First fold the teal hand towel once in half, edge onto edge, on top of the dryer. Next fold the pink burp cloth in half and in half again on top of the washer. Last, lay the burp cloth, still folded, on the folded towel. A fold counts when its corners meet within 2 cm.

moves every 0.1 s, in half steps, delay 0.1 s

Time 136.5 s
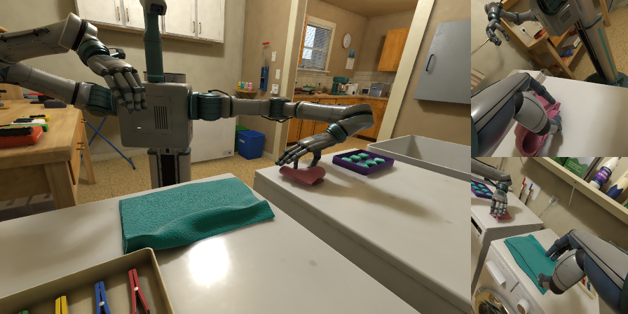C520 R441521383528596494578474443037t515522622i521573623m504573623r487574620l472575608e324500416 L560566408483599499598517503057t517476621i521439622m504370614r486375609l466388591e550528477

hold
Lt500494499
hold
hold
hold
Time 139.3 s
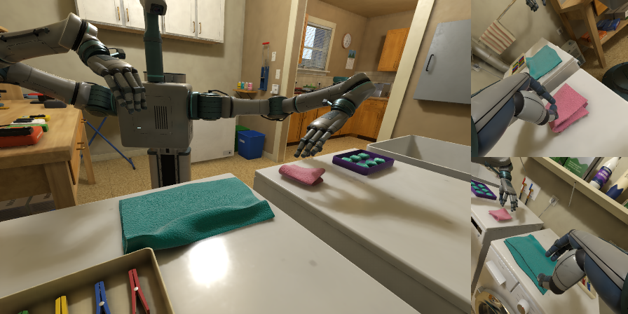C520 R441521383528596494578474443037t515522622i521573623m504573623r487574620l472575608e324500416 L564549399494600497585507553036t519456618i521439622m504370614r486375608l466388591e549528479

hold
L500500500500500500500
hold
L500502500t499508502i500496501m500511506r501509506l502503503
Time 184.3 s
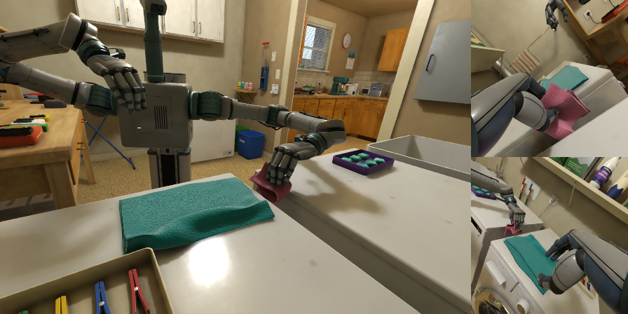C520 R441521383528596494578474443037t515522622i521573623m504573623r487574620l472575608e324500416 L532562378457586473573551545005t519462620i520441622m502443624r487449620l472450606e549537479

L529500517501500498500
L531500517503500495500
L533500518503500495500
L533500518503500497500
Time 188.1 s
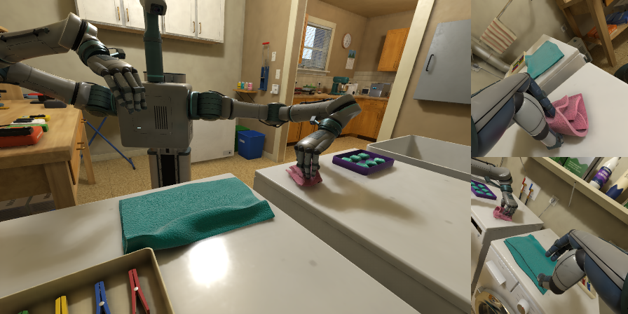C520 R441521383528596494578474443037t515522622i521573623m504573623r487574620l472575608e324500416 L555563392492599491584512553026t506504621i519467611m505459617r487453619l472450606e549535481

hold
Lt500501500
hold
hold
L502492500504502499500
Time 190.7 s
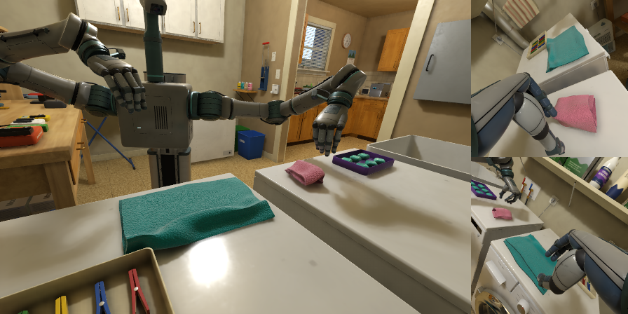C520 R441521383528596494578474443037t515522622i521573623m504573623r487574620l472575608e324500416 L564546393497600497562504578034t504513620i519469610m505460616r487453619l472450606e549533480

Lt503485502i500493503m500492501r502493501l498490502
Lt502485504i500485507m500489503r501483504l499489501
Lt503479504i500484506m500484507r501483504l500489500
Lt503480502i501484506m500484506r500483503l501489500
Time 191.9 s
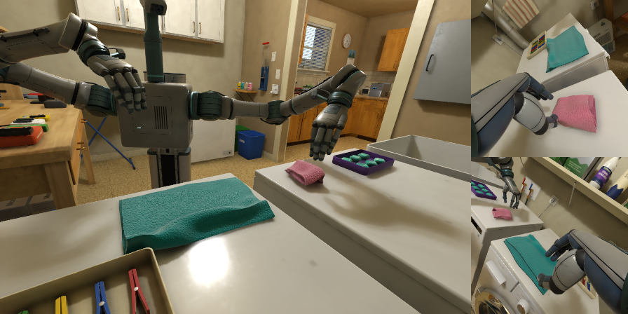C520 R441521383528596494578474443037t515522622i521573623m504573623r487574620l472575608e324500416 L564546393497600497562504578039t511472622i520423624m504412626r488403622l474412604e549533480

L465504501503524495500i501488498m500488497r499493498l498491496
L461506500504532493500i501488498m500491498l498493496
L463508501505532495500i500488497m500495498r500498499
L466512504505532495500i500488497
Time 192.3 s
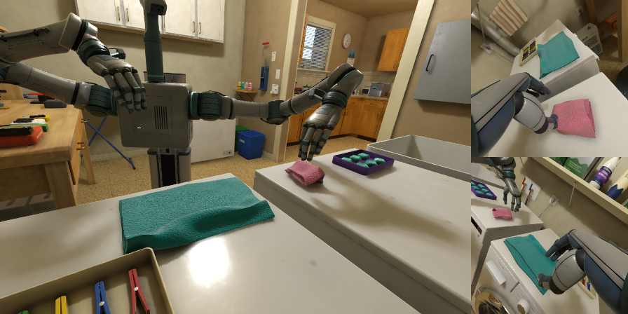C520 R441521383528596494578474443037t515522622i521573623m504573623r487574620l472575608e324500416 L558546393501600499573500568054t511472622i521408622m504397624r487395620l472400600e549533479

L470516505505532495500
L475524508505528495500t501499499
L480532511505524497500
L491534513503516497500
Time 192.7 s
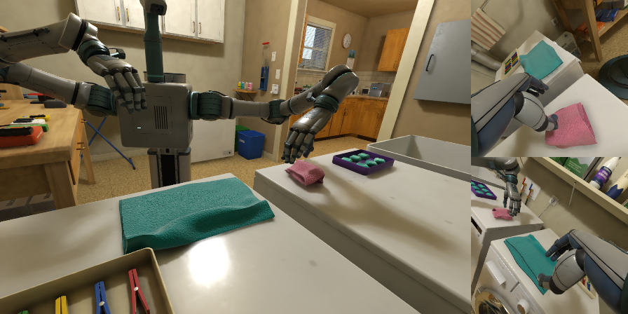C520 R441521383528596494578474443037t515522622i521573623m504573623r487574620l472575608e324500416 L552549394505600502586495551061t511472622i521397619m504395623r488395619l471398598e550532477

L499534513502508500500t500499499
L506530509t500499499
L510526506t500499499
L510522506
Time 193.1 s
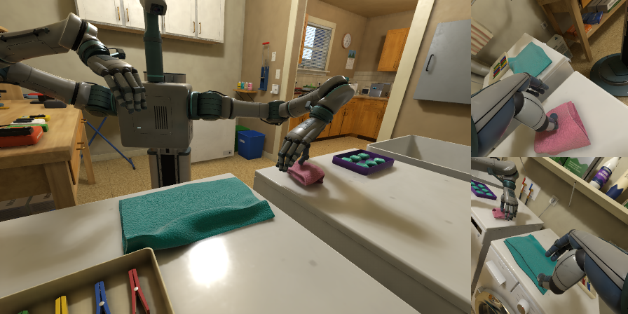C520 R441521383528596494578474443037t515522622i521573623m504573623r487574620l472575608e324500416 L551557397507600503590493542059t512470620i521396619m504395622r488395619l471398598e549533479

L507518504
L507514504
L507514502
hold
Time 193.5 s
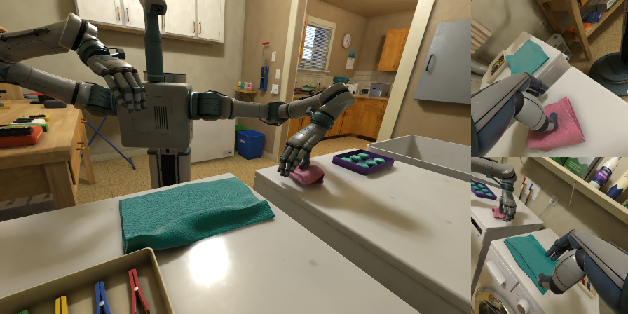C520 R441521383528596494578474443037t515522622i521573623m504573623r487574620l472575608e324500416 L553561398506600503590493542059t512469620i521396619m504395622r488395619l471398598e549534481

L502504501
hold
hold
hold
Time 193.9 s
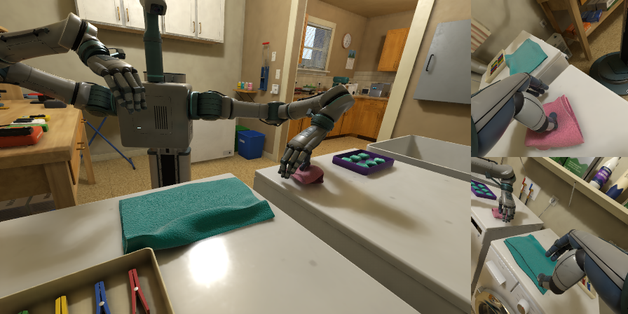C520 R441521383528596494578474443037t515522622i521573623m504573623r487574620l472575608e324500416 L553562398507600503590493542058t512468619i521396619m504395622r488395619l471398598e549534481

L498486499498502500500
L496472499499502502500
L493462498499500504500
L489460497495500505500
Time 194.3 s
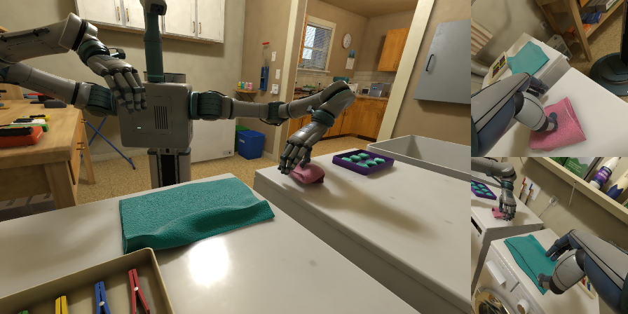C520 R441521383528596494578474443037t515522622i521573623m504573623r487574620l472575608e324500416 L553558398506600502591494542058t512469620i521396619m504395622r488395619l471398598e549534480

L481470497485502506500
L470486497472504505500
L469496500467504500500
L471498501465504499500
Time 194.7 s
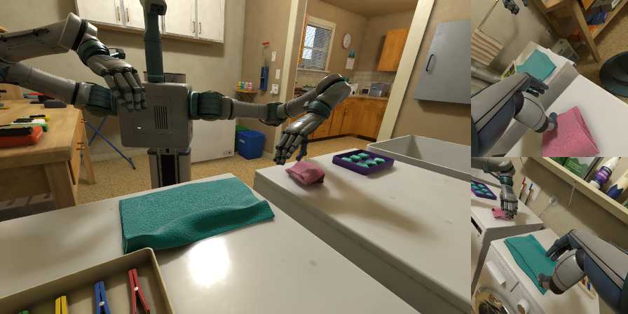C520 R441521383528596494578474443037t515522622i521573623m504573623r487574620l472575608e324500416 L548553397503599488592503540059t512469620i521396619m504395622r488395619l471398598e548535483

L473500500465504499500
L476502502465502499500
L474504504465502499500
L470506505465502499500
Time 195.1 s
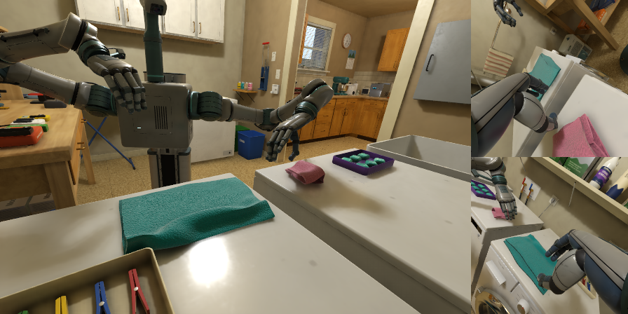C520 R441521383528596494578474443037t515522622i521573623m504573623r487574620l472575608e324500416 L543553396504594465592509537059t512469620i521396619m504395622r488395619l471398598e544544492

L469512508467500498500
L469520508465498499500
L471524509465496501500
L471526509467496500500
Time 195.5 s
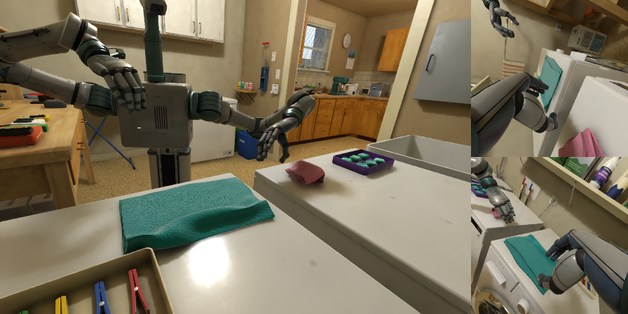C520 R441521383528596494578474443037t515522622i521573623m504573623r487574620l472575608e324500416 L536555397507581442593517534059t512469620i521396619m504395622r488395619l471398598e534556501

L475524508473498500500e444532541
L481520507480498501500e464482552
L480518509484500502500e480426569
L482516509484500504500e493378570
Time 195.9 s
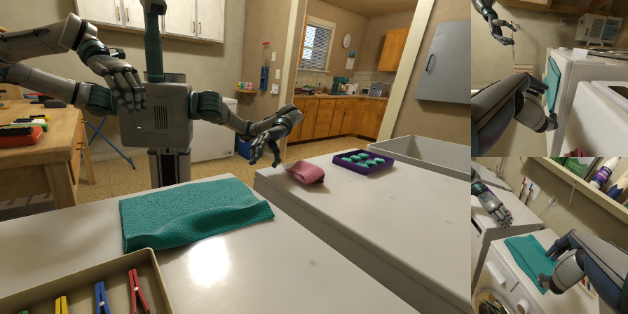C520 R441521383528596494578474443037t515522622i521573623m504573623r487574620l472575608e324500416 L531560398509567426592524532059t512469620i521396619m504395622r488395619l471398598e523563511

L493514504488496501500e498380550
L500510500e499436521
hold
hold
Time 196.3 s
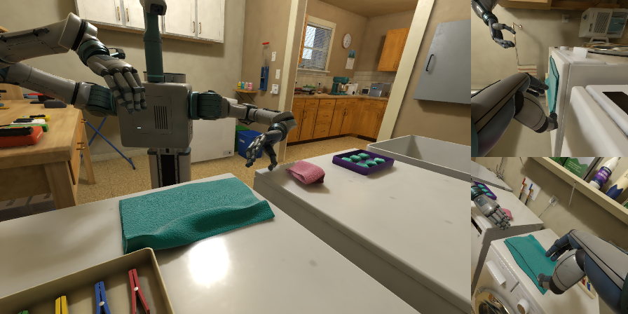C520 R441521383528596494578474443037t515522622i521573623m504573623r487574620l472575608e324500416 L529562398510562422591526532059t512469620i521396619m504395622r488395619l471398598e522542521

L500500500
L506492499508502500500
L519476493523504500500
L528468487533506500500
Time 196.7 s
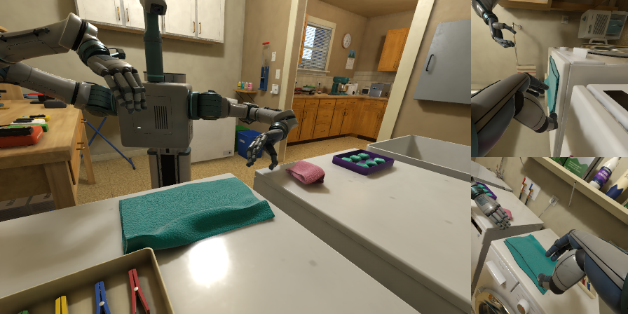C520 R441521383528596494578474443037t515522622i521573623m504573623r487574620l472575608e324500416 L530561398509565425591525533059t512469620i521396619m504395622r488395619l471398598e523541521

L530468486535506501500
L530472488535504501500
L531474490535502499500
L531480492535502499500
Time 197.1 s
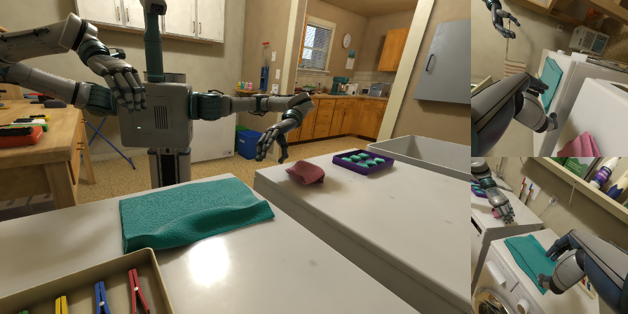C520 R441521383528596494578474443037t515522622i521573623m504573623r487574620l472575608e324500416 L537555397506582444592517534059t512469620i521396619m504395622r488395619l471398598e534529511

L532488494535500501500
L530496495535498501500
L530498495535498501500
L528500497535498501500
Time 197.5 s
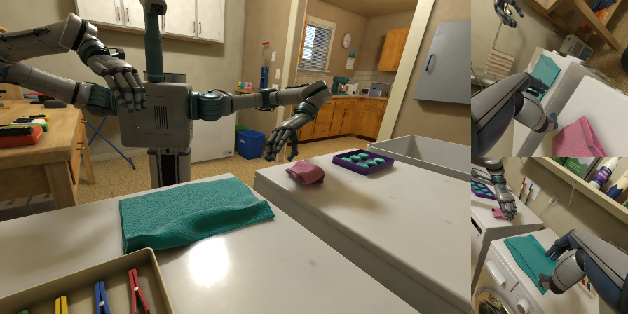C520 R441521383528596494578474443037t515522622i521573623m504573623r487574620l472575608e324500416 L543553396504595468592509538059t512469620i521396619m504395622r488395619l471398598e542521499

L526502498535498499500
L531506499535496499500
L533510500532496498500
L532516502526496498500
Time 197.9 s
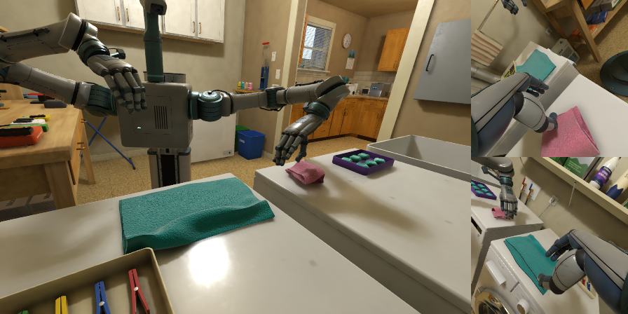C520 R441521383528596494578474443037t515522622i521573623m504573623r487574620l472575608e324500416 L549554397503600493591500541059t512469620i521396619m504395622r488395619l471398598e546519487

L524524504514498497500e504494483
L516528506505498497500
L510528508
L508526506500500498500
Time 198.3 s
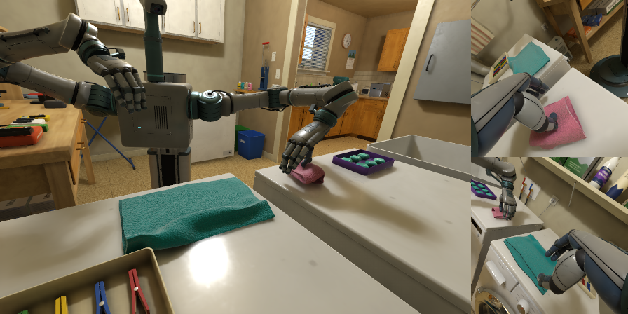C520 R441521383528596494578474443037t515522622i521573623m504573623r487574620l472575608e324500416 L554559398505600503591494542059t512469620i521396619m504395622r488395619l471398598e548518482

L505522505
L503516503
hold
hold
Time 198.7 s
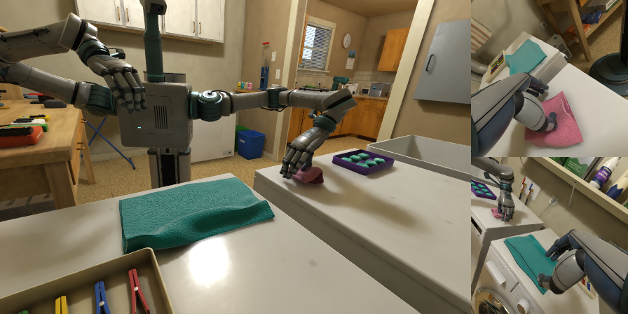C520 R441521383528596494578474443037t515522622i521573623m504573623r487574620l472575608e324500416 L555562399506600503591494542058t511468619i521396619m504395622r488395619l471398598e548518483

L502504500
hold
L493504496501500498500
L478504487502500493500
L466506480504500493500
L461506477504500491500t501499500
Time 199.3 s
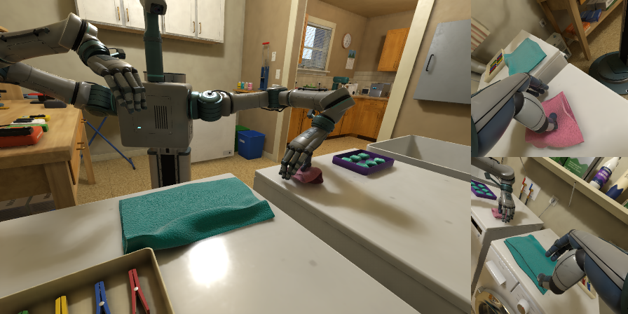C520 R441521384528596494578474443037t515522622i521573623m504573623r487574620l472575608e324500416 L553563398509600504590491542059t511470619i521396619m504395622r488395619l471398598e548518483

L461506475505500488500
L459506475507498486500
L459508475510498481500
L464510478511500477500
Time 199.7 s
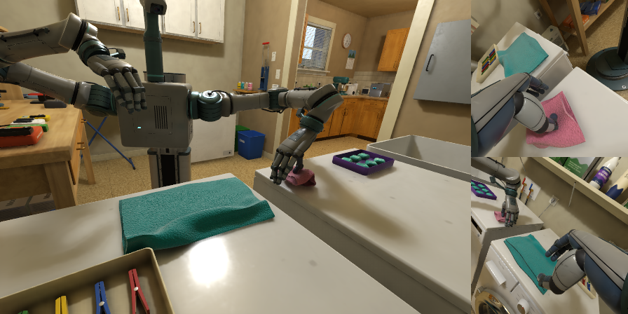C520 R441521383528596494578474443037t515522622i521573623m504573623r487574620l472575608e324500416 L546563393517598508588481542060t512471620i521396619m504395622r488395619l471398598e549519479

L468510479512500472500
L470508481514498472500
L473508484514498472500
L478510487513498470500t500497500
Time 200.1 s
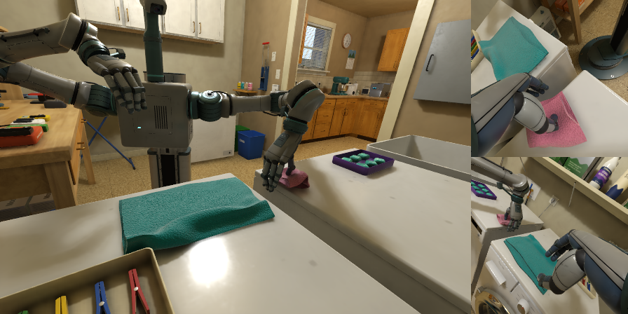C520 R441521383528596494578474443037t515522622i521573623m504573623r487574620l472575608e324500416 L540564389536592518582460541062t512472620i521396619m504395622r488395619l471398598e550523471

L483508488513498470500
L483508490514500472500
L488508493514500472500
L491508496514498472500
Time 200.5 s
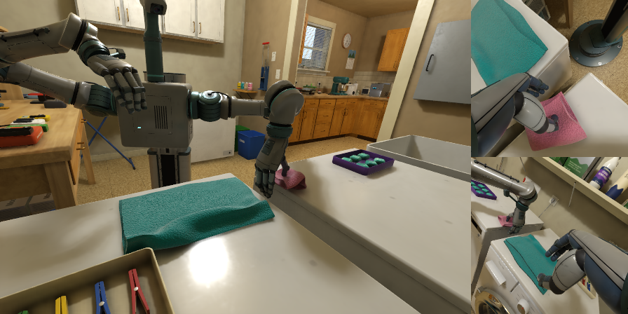C520 R441521383528596494578474443037t515522622i521573623m504573623r487574620l472575608e324500416 L536565387554580528571439536062t512473621i521396619m504395622r488395619l471398598e551528460

Re500502500 L493504496511500477500e495510464
L497502497505500488500
Lm499498500
Lm498497500
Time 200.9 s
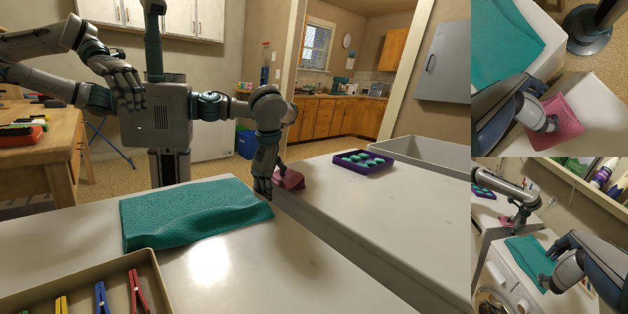C520 R441521383528596494578474443037t515522622i521573623m504573623r487574620l472575608e324500416 L536566387565568534560427532061t512472621i521396619m505396623r488395619l471398598e550530453

Lm498497500
Li500512503m500513501r499502500l500509505
Li500517504r499513503l498510505
Li502511503r498517504l499510505
Li502517501r499517503l501509503
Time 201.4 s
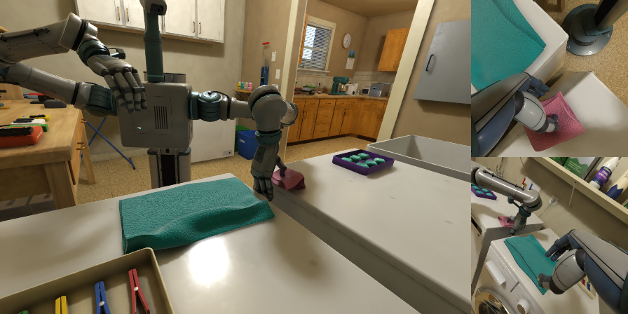C520 R441521383528596494578474443037t515522622i521573623m504573623r487574620l472575608e324500416 L536566387565568534560427532053t512472621i521406622m504404624r487398620l471405602e550531453

Li502517500r500517501l502508503
Li500517500r501514500l502508502
Lt500498500i499514499r501512499
Lt500499500i499512499r501509499
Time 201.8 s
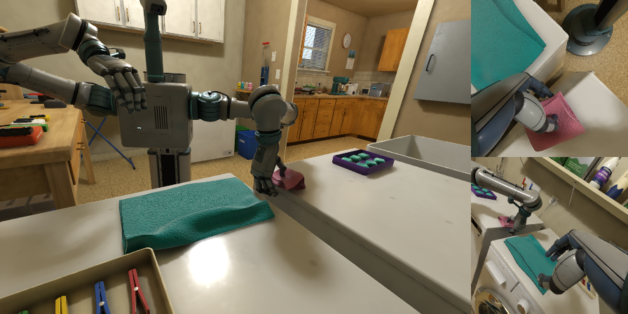C520 R441521383528596494578474443037t515522622i521573623m504573623r487574620l472575608e324500416 L536566387565568534560427532041t512472621i523425623m504407624r486420623l472415606e550531453

Lt500500501i499513498r500507498
Li499512497r500506498l500502501
Li499512497r500505498
Li499512497l500501500
